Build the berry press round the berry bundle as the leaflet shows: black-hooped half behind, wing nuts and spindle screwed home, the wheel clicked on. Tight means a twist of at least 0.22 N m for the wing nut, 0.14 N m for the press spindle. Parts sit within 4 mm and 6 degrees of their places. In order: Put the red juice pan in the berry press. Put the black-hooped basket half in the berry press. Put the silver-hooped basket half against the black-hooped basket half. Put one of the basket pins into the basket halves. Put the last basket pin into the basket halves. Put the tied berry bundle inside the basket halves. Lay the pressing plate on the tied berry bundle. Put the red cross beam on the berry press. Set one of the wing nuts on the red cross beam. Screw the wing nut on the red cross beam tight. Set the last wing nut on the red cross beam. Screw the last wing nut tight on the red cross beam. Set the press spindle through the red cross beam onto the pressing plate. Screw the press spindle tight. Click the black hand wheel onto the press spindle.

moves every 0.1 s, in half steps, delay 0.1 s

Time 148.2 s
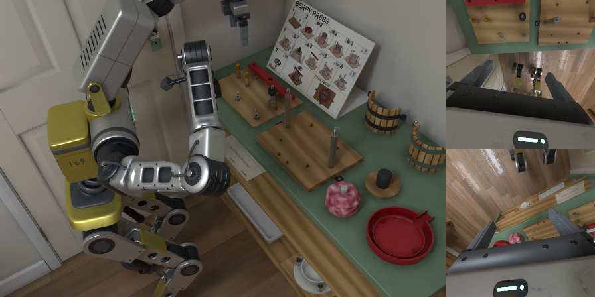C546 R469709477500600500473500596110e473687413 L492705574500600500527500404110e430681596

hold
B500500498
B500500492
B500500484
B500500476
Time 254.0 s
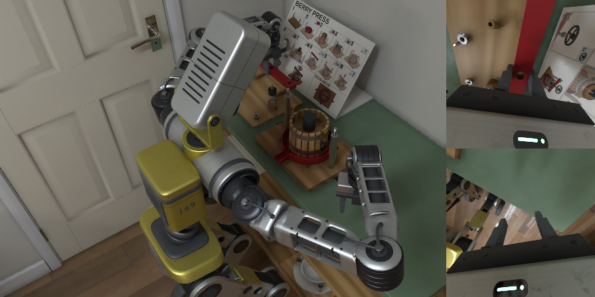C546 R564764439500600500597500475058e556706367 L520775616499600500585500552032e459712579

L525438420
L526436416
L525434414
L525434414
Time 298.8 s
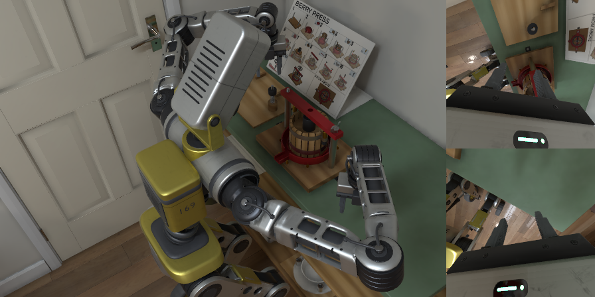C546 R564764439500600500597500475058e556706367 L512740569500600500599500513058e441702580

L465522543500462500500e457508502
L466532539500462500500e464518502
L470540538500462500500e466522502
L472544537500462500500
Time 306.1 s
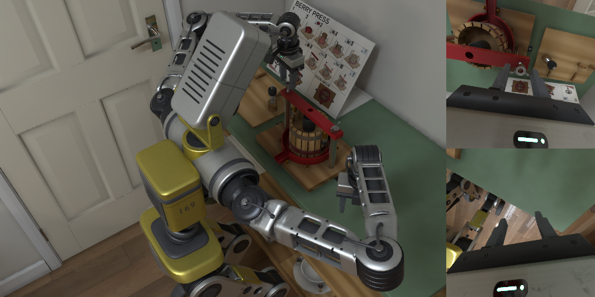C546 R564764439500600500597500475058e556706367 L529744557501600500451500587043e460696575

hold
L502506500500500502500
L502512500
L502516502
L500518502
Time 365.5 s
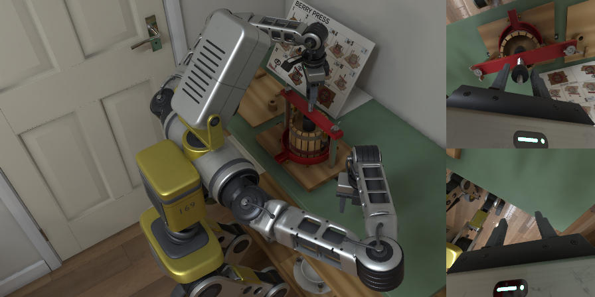C546 R564764439500600500597500475058e556706367 L545739532500600500473500596044e480688562

L500498500502392500500
L500500500502392500500
L500500500500392500500
L500500500500390500500
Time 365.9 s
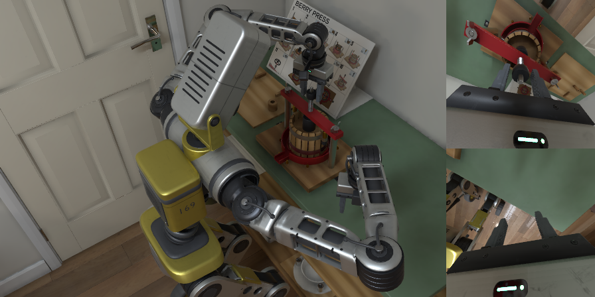C546 R564764439500600500597500475058e556706367 L545739532500600500411500546044e479684560

L500500500500390500500e495476487
L500500500500392500500
L500500500500392500500
L500500500500398500500
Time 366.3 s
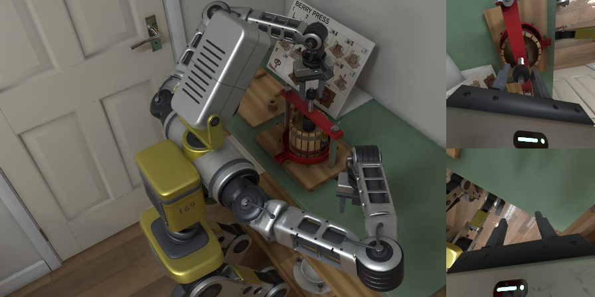C546 R564764439500600500597500475058e556706367 L545739532500600500405500468044e478679557

L500500500500436500500
hold
L500500500500496500500
L500500500500500500460
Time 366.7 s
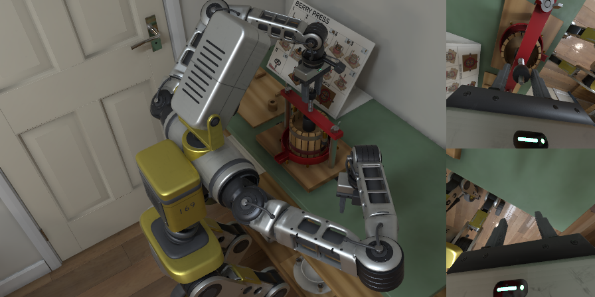C546 R564764439500600500597500475058e556706367 L545739532500600500425500434044e477677556

L500500500500500500460
L500500500500500500465
hold
hold
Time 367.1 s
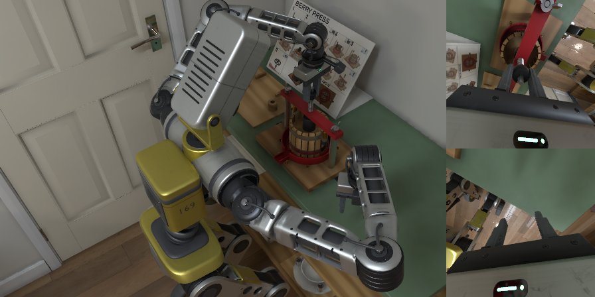C546 R564764439500600500597500475058e556706367 L545739532500600500425500434031e477677556

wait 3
L500500502500546500500
L502500502500590500500
L502500502500608500500
L502500502500610500500
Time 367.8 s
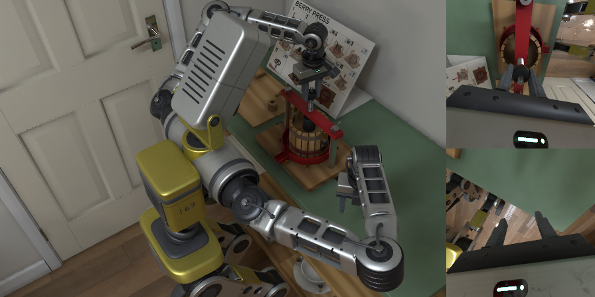C546 R564764439500600500597500475058e556706367 L545739532500600500402500481031e478681558

L500500502500610500500e502516510
L500500502500608500500
L500500502500608500500
L500500500500610500500
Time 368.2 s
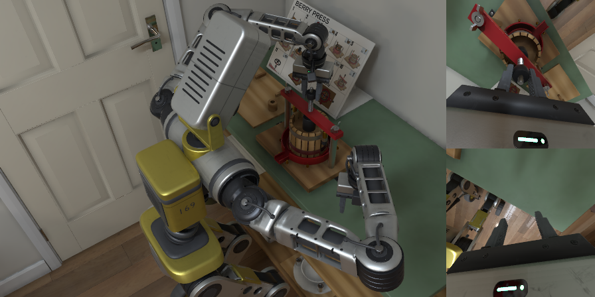C546 R564764439500600500597500475058e556706367 L545739532500600500418500558031e479685561

L500500500500610500500
L500500500498610500500
L500500502498608500500e503514505
L500500502498608500500
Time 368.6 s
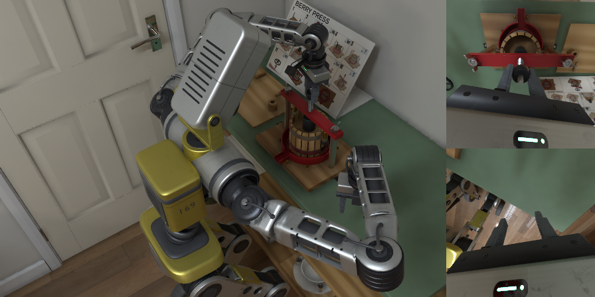C546 R564764439500600500597500475058e556706367 L545739532500600500486500599031e480689562

L500500502498608500500
L500500502498610500500
L500500502498610500500
L500500502498608500500
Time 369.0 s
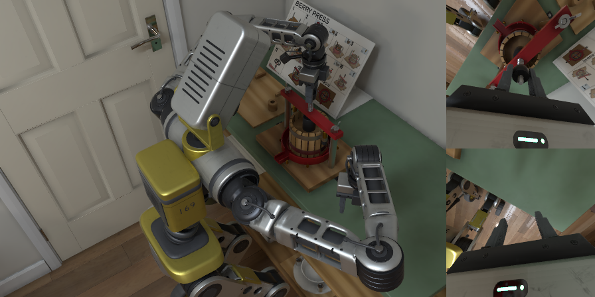C546 R564764439500600500597500475058e556706367 L545740532500600500562500578031e481693563

L500500502498608500500e504508501
L500500502498610500500
L500500502498610500500
L500500502500608500500
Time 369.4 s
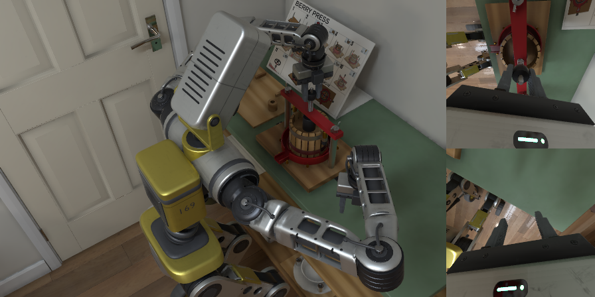C546 R564764439500600500597500475058e556706367 L545740532500600500600500508031e481695564

L500500502500608500500
L500500502500608502500
L500500502500610502500
L500500502500610500500
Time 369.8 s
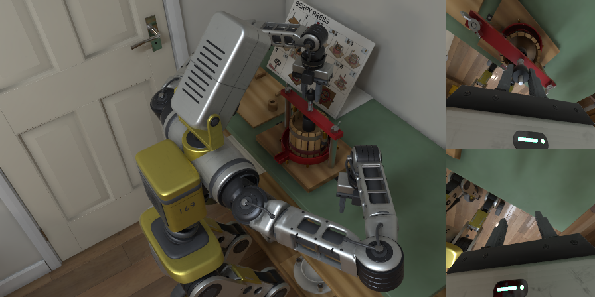C546 R564764439500600500597500475058e556706367 L545740532500600500575500434031e482699565

L500500502500608500500e506506499
L502500502500608500500
L502500502500610500500
L502500502500604500500
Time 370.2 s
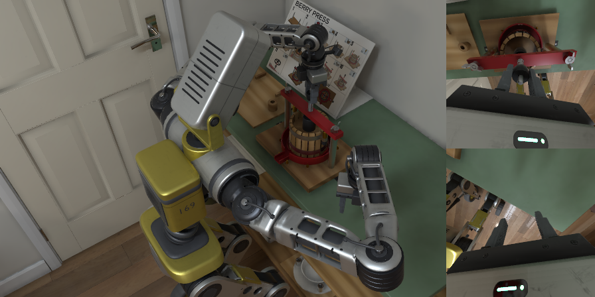C546 R564764439500600500597500475058e556706367 L545740532500600500505500400032e483701565

L498500500500568502500
L498500502500528500500
hold
hold
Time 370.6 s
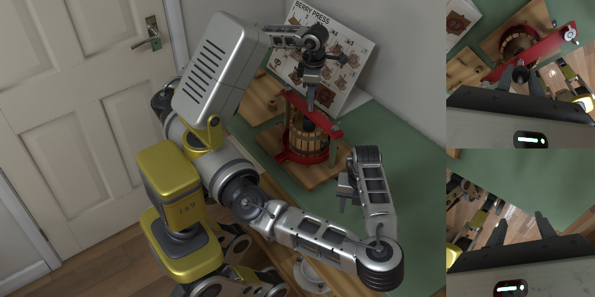C546 R564764439500600500597500475058e556706367 L545740532500600500476500403031e483702565

L498500502500502500515
L498500502500502500513
hold
hold
hold
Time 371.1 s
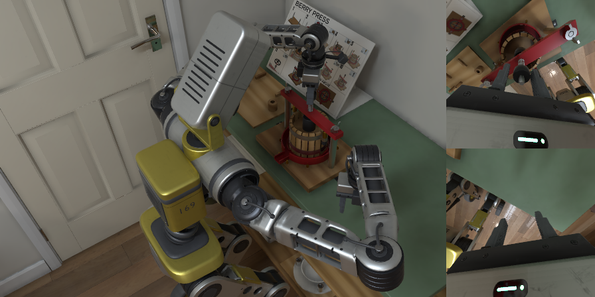C546 R564764439500600500597500475058e556706368 L545740532500600500475500403044e483702565

hold
R500486500 L500488500
R500468500 L500470498
R500442502 L500446498
R500420502e495470505 L500428500e502456483
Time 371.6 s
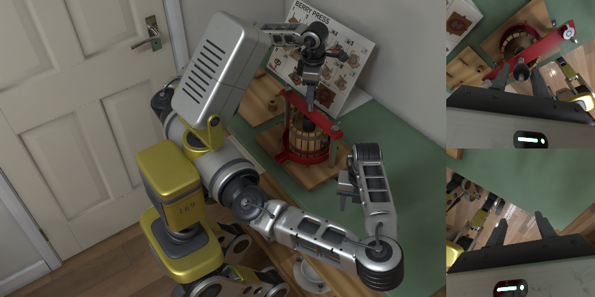C546 R564760439500600500597500475058e556704368 L545736532500600500475500403044e483699564

R500406500 L500428500e497444480
R500400500 L500436500e496450481
R500400500 L500456500e499470486
R500402500 L500474500
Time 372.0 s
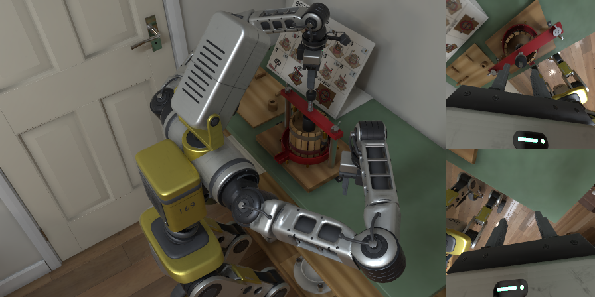C546 R564739439500600501597500475058e555696369 L545721532500600500475500403044e483689560

R500414502 L500488500
R500430500
R500452500
R500472500
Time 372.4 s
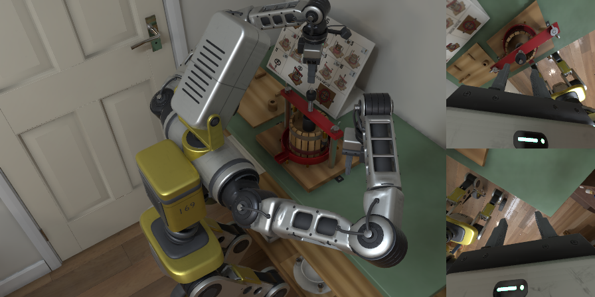C546 R564722439500600501597500475058e554691372 L545719532500600500475500403044e483689560

R500488500
hold
hold
B500500501
B500500506
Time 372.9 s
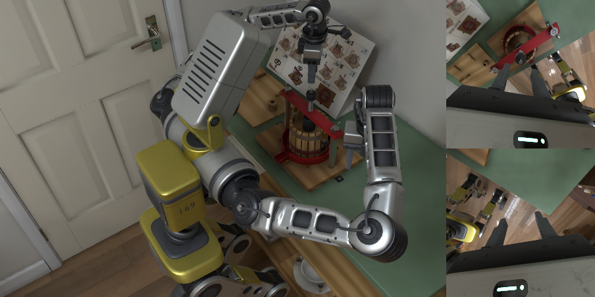C546 R564719439500600500597500475058e554690373 L545719532500600500475500403044e483689560

B500500515
B500500526
B500500536
R498500502 L498500502 B500500546
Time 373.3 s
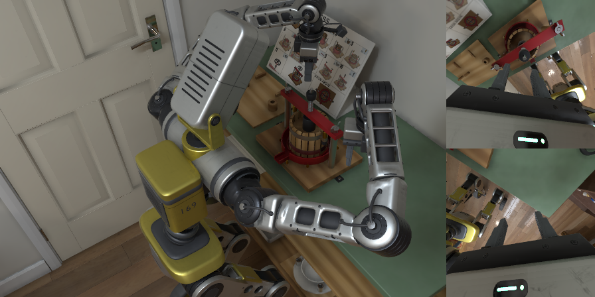C546 R564719445500600500598500480058e560690380 L541719537500600500481500402044e475689561

B500500555
B500500562
R500500502 B500500568
B500500573
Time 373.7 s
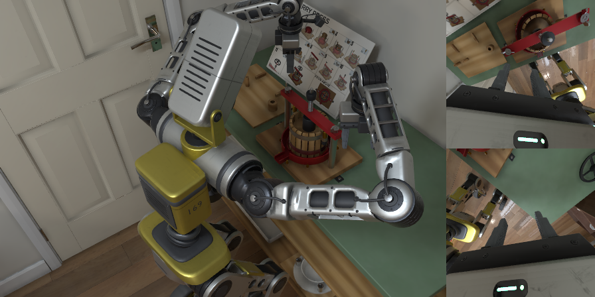C546 R564719464500600500600500497058e572690400 L525719550500600500497500400044e455689563

B500500577
B500500580
B500500580
B500500579
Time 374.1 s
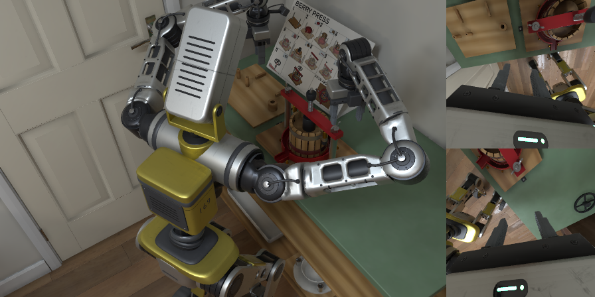C546 R559719488500600500598500521058e581690428 L501719562500600500521500402044e430689559

B500500576
B500500572
B500500567
B500500560
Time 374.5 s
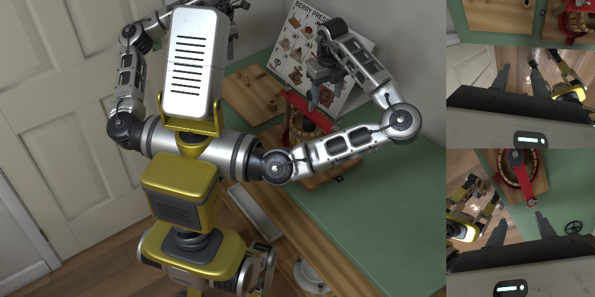C546 R548719510500600500591500542058e583690455 L475719569500600500542500409044e407689550

B500500552
B500500543
B500500534
R502500498 B500500523
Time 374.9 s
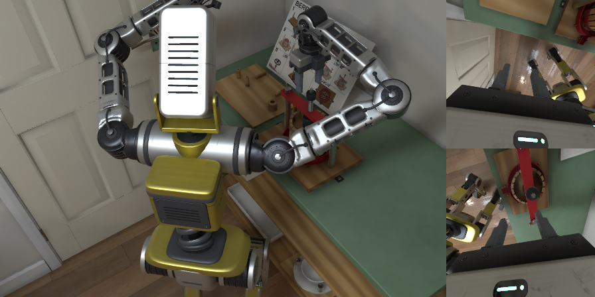C546 R539719523500600500583500555058e582690472 L458719570500600500555500417044e395689542

L502500500 B500500512
hold
R502500500
hold
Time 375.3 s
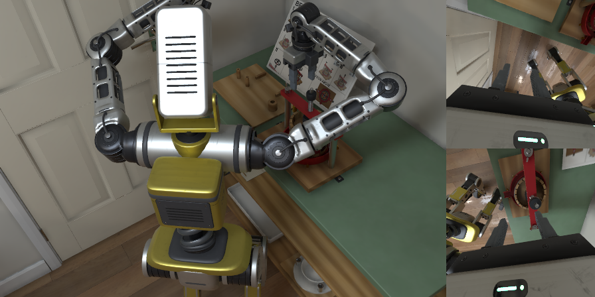C546 R537719525500600500582500558058e582690475 L454719570500600500558500418044e393689541

hold
hold
B500500495
B500500482
L502500500 B500500464
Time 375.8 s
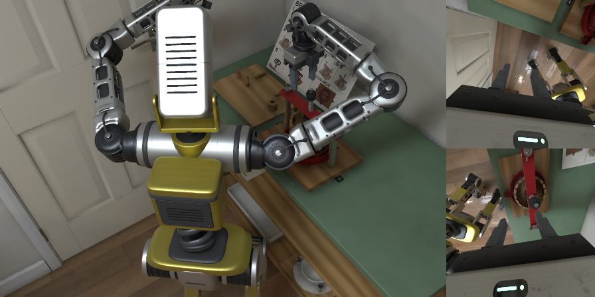C546 R538719524500600500582500557058e582690472 L455719570500600500557500418044e395689542

R502500498 B500500449
B500500441
R502500498 L502500500 B500500440
B500500447
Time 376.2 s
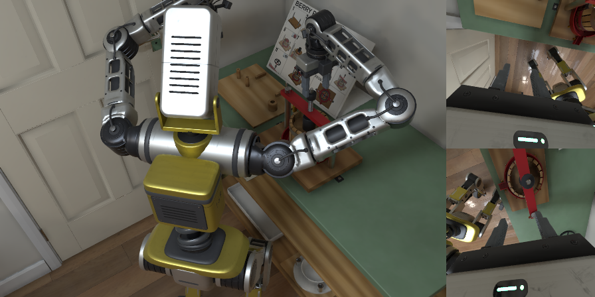C546 R548719511500600500590500543058e584690451 L474719569500600500544500410044e411689552

B500500461
R498500502 L498500500 B500500479
hold
R498500502 L496500501
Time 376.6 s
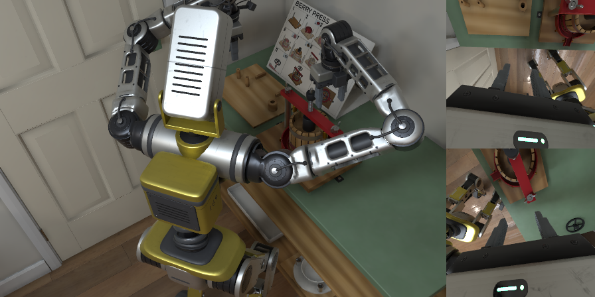C546 R553719501500600500594500534058e583690441 L485719567500600500534500406044e419689555

hold
hold
hold
R513508495500498500494
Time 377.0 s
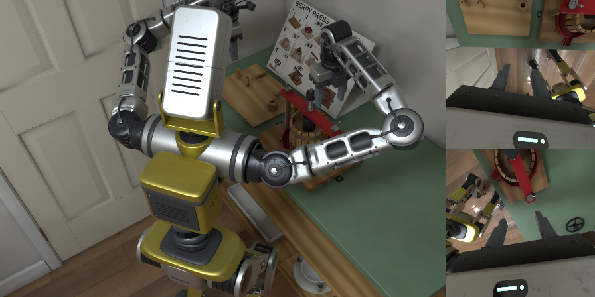C546 R553719502500600500594500534058e583690442 L485719567500600500535500406044e418689555

R530516487500496500500
R554530477500492500500
R575540470500488500500
R586548464500486500500
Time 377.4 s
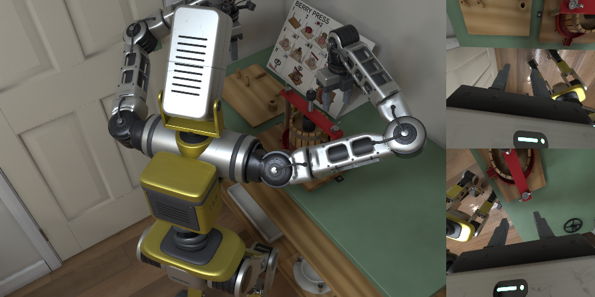C546 R561724498500600500592500539052e585698435 L485719567500600500535500406044e418689555

R588550461500486500500
R588550461500486498500
R586550464500486498500
R588550463500486498500
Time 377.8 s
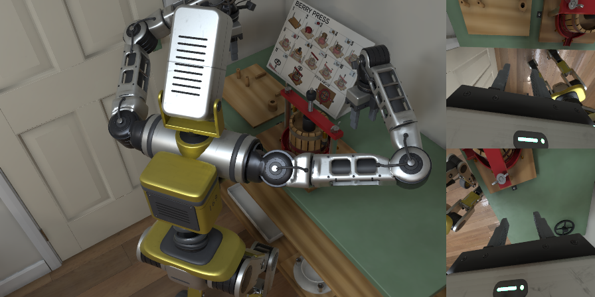C546 R580735490499600500588500548052e586710423 L485719567500600500535500406044e418689555

R588550465500486500500
R588550463500486500500
R590550463500486498500
R590550463500486498500
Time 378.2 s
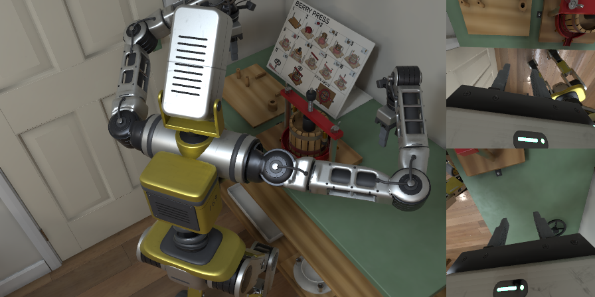C546 R599746482499600500582501557052e584717416 L485719567500600500535500406044e418689555

R588550463500486498500
R588548463500486498500
R588548463502486498500
R590548463502484500500
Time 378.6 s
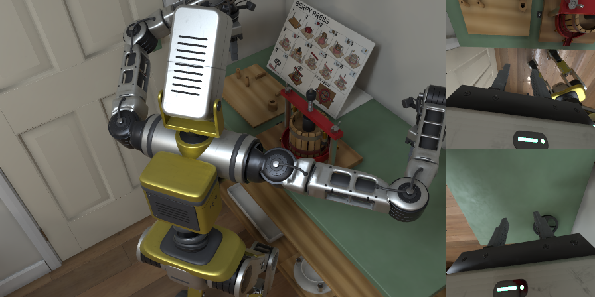C546 R618756474499600500576501565052e583719414 L485719567500600500535500406044e418689555

R590548465500484500500
R589548467500486498500
R587548468502486498500
R587552468502486498500e514482550
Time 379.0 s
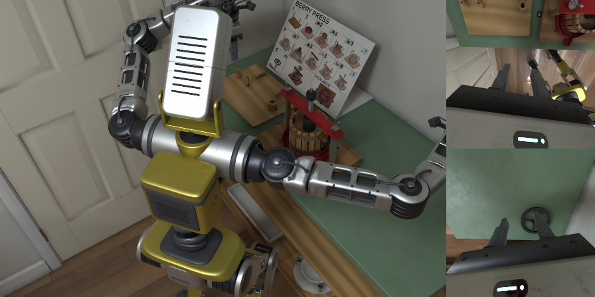C546 R637767465499600500568501573052e585717419 L485719567500600500535500406044e418689555

R587552468500486498500e516482568
R576548472500488498500
R559546480502492498500
R535538492502496498500
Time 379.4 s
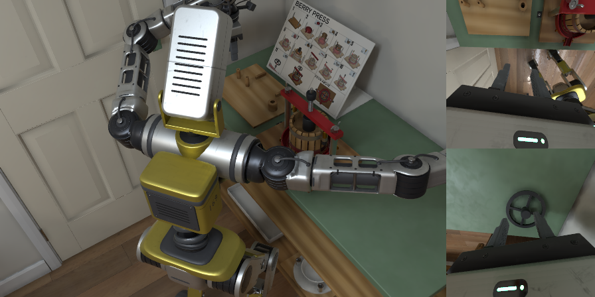C546 R654778458499600500561501579052e588716435 L485719567500600500535500406044e418689555

R515526501502498498500
R505514503
hold
hold
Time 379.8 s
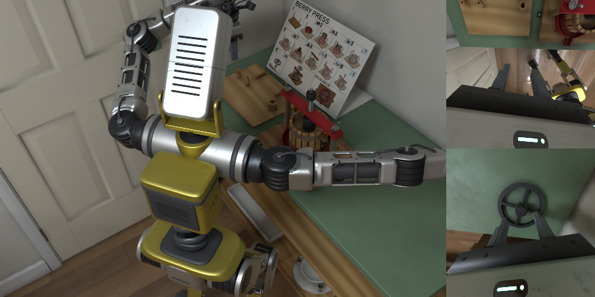C546 R657783457499600500560500580052e589718438 L485719567500600500535500406044e418689555

hold
hold
R500516500
R498532502
R499542504498498498500
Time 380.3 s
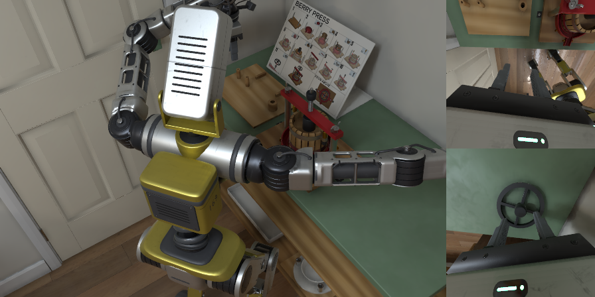C546 R657786457500600500560500580052e589720439 L485719567500600500535500406044e418689555

R498544502
R498536502500500500500
R500524500
R500512500
